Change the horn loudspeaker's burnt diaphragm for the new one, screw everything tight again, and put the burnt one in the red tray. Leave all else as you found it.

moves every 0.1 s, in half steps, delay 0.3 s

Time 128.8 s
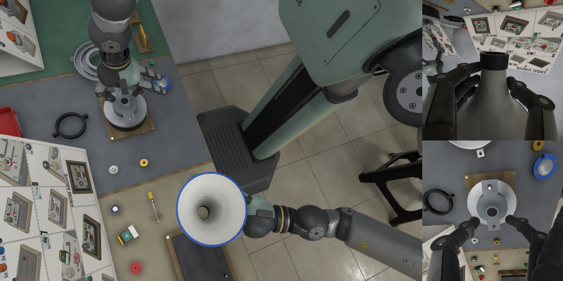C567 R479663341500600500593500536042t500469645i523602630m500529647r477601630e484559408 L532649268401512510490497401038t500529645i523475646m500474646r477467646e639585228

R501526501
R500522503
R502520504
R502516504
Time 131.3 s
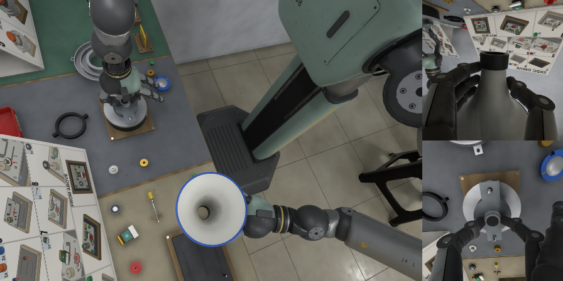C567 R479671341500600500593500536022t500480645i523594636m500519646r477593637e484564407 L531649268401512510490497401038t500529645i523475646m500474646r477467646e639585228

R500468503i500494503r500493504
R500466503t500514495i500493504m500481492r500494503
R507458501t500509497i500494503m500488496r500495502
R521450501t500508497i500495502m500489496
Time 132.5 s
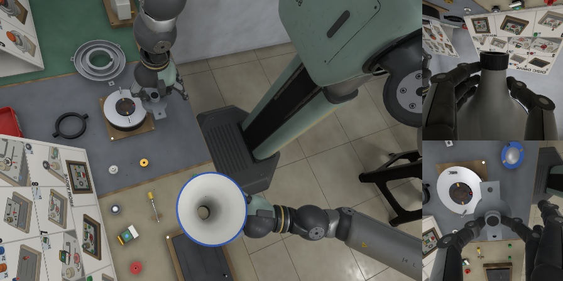C567 R502659341500600500593500535022t500480645i523578645m500519646r477578645e485556406 L532649268401512510490497401038t500529645i523475646m500474646r477467646e639585228

R501572501
R502550504t500512496m500482493
R504532504t500504499m500494498
R503520503t500499500m500501500
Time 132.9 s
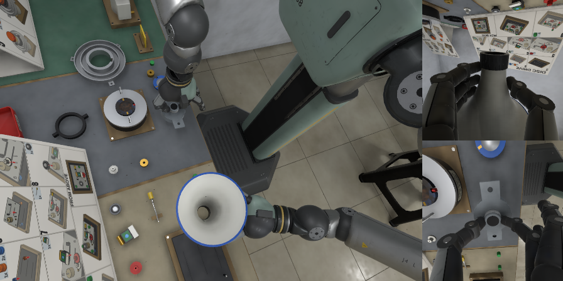C567 R512673340500600500594500535021t500480645i523578645m500519646r477578645e485566399 L532649268401512510490497401038t500529645i523475646m500474646r477467646e639585228

R500510503
R500504506500498500500t500499500
Rt500499500m500500499
R502498504500502500500t500497500m500502500
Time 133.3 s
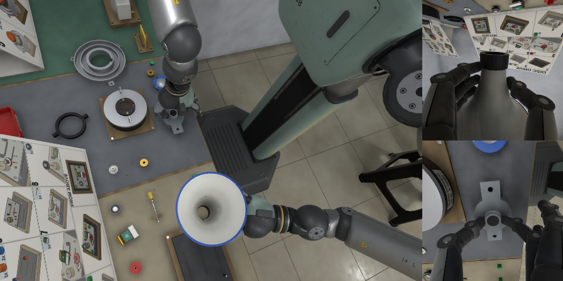C567 R512682340500600500593500536024t500479645i523578645m500521646r477577645e485572397 L532649268401512510490497401038t500529645i523475646m500474646r477467646e639585228

Rt500492500i500508496m500507500r500508496
Rt500491499i500514492m500508500r500514492
Rt500494500i500514492m500505501r500514492
Ri500513491m500502500r500513491
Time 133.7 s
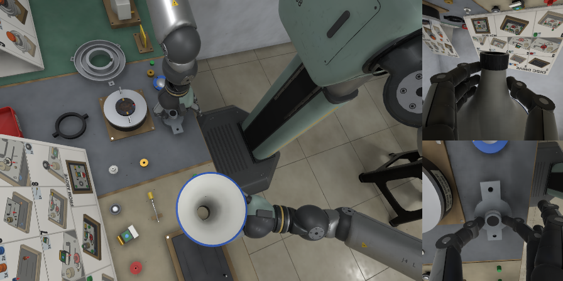C567 R512682341500600500593499536027t500477645i523578645m500522646r477577645e485572398 L532649268401512510490497401038t500529645i523475646m500474646r477467646e639585228

R500494503i500510493r500511492
R502474504i500508494r500509493
R500450506i500506496r500506495
R490426502499506501500i500504497r500504497e502446516
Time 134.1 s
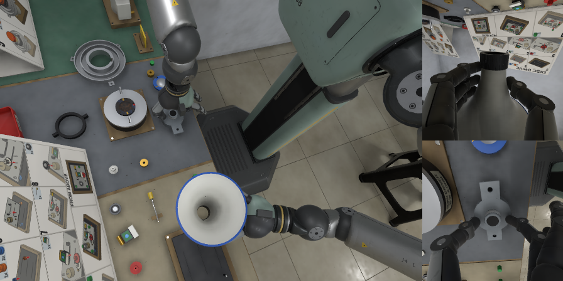C567 R512682341501600500594499535041t500470645i523593637m500529647r477592637e485572398 L532649268401512510490497401038t500529645i523475646m500474646r477467646e639585228

R473414499499518501500
R438440501500540500500i500501499
R403476507501558499500
R384496508501568499500
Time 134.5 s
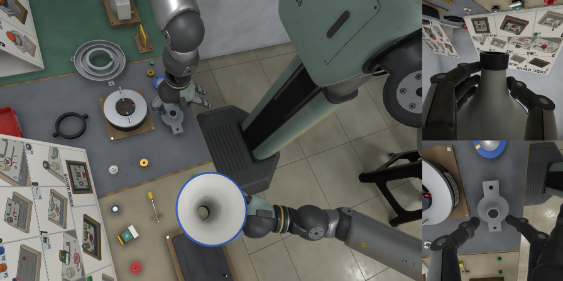C567 R511673341500600500594500534041t500470645i523602630m500529646r477602630e485565400 L531649268401512510490497401038t500529645i523475646m500474646r477467646e639585228

R387498506500566500500
R414496503499552501500i500502498
R445498503500536503500
R473498502501518501500
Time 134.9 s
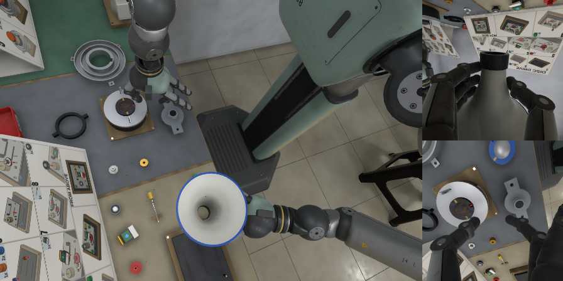C567 R493665341501600500600499496041t500470645i523601631m500529646r477603629e484562408 L532649268401512510490497401038t500529645i523475646m500474646r477467646e639585228

hold
hold
hold
Rt500499500m500501500
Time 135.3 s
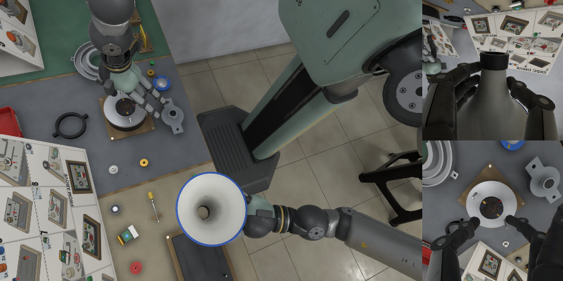C567 R479665342501600501594500467041t500470645i523601631m500529646r477603629e483564409 L532649268401512510490497401038t500529645i523475646m500474646r477467646e639585228

Rt500493502m500507502
Rt500478504m500521504
Rt500464502m500535502
Rt500465499m500537498
Rt500472496
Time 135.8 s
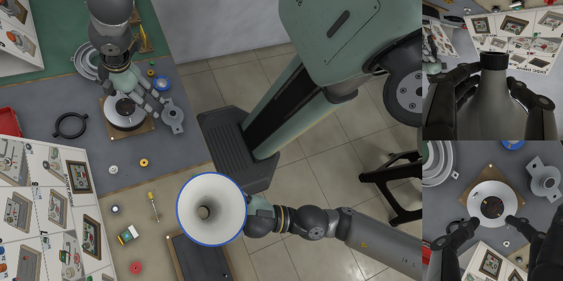C567 R479665342500600501595500467044t500468645i523601631m500530647r477603629e483564409 L532649268401512510490497401038t500529645i523475646m500474646r477467646e639585228

Rt500483496
hold
hold
R500504503t500501499i500502498m500499499e501498493
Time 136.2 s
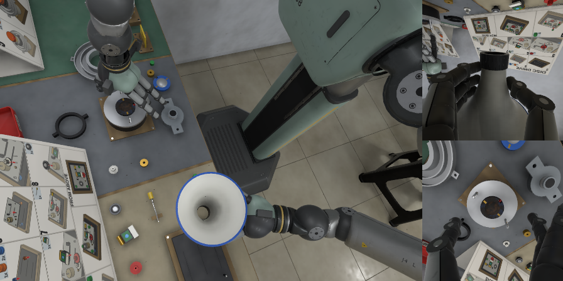C567 R479665342500600501595500467119t500433647i523601631m500570648r477603629e483564409 L532649268401512510490497401038t500529645i523475646m500474646r477467646e639585228

R501508501t500505500m500496500
R501510501t500508500m500492500
R500510503t500510500m500491500
R500508503t500510500m500490500
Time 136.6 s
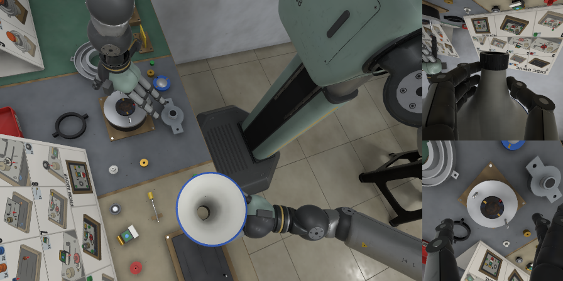C567 R479665342500600501595500467126t500425645i523601631m500573647r477603629e484564409 L532649268401512510490497401038t500529645i523475646m500474646r477467646e639585228

R500510503t500509499m500490499
R500510503t500507499m500489499
R501510501t500506500m500489500
R501510501t500506500m500489500
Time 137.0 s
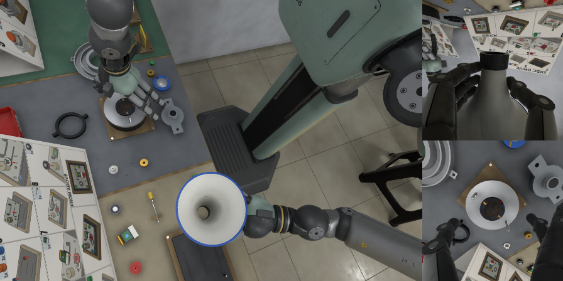C567 R479667341500600501595500468109t500436646i523600632m500562647r477603629e483565408 L531649268401512510490497401038t500529645i523475646m500474646r477467646e639585228

R500510503t500507500m500489496
R500510503t500508499m500489491
R502510504t500509500m500494494
R503510503499502501500t500509497m500495493
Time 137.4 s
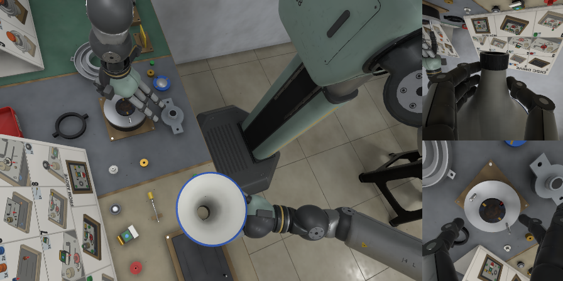C567 R479670341500600501595500468088t500443645i523600632m500549647r477603629e483567408 L532649268401512510490497401038t500529645i523475646m500474646r477467646e639585228

R501510501t500509494m500497495
R501510501t500509491
R501510501t500505494
R501516501t500505494
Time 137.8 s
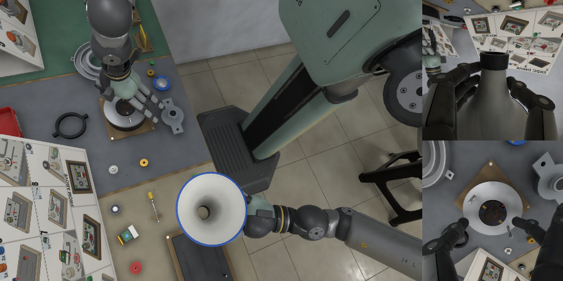C567 R479672341500600500594500467068t500452645i523600632m500538639r477603629e483568408 L532649268401512510490497401038t500529645i523475646m500474646r477467646e639585228

R503520503t500503499m500498500
R503522503t500503502i500501499m500492499r500498501
R500520503t500499499i500503497m500501500r500500499
R500512503t500499498m500502500r500501499
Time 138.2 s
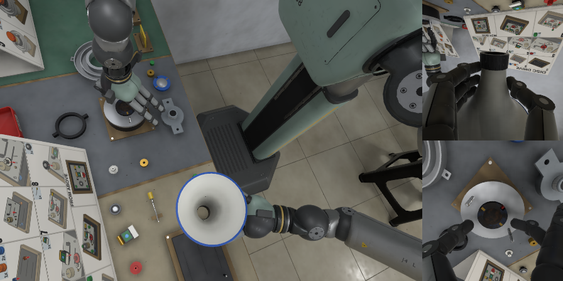C567 R479675341500600500594500467056t500462636i523600632m500535635r477603629e483570407 L532649268401512510490497401038t500529645i523475646m500474646r477467646e639585228

Rt500499497
Rm500502500
Ri500503497
hold
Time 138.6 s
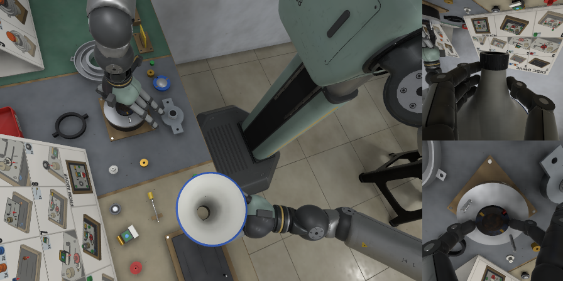C567 R479679341500600500594500467052t500464635i523600632m500533635r477602629e483573406 L532649268401512510490497401038t500529645i523475646m500474646r477467646e639585228

hold
R500500503i500503498
R500502503
Rt500502497i500503497m500498497
Rt500505496m500495496
Rm500495497
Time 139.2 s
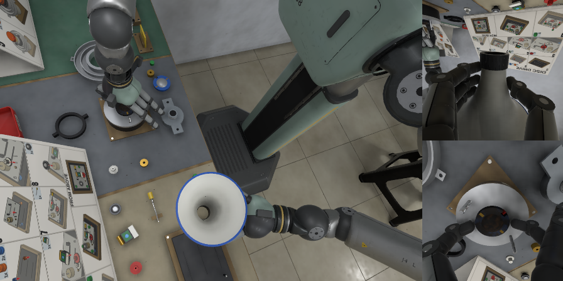C567 R479680341500600500594500467054t500463633i523599632m500535635r477603629e483573406 L532649268401512510490497401038t500529645i523475646m500474646r477467646e639585228

R501500501m500500499
Rt500500502i500499501m500497500r500499501
R503500503t500501502i500495504m500494499r500495504
R503502503i500494505r500494505
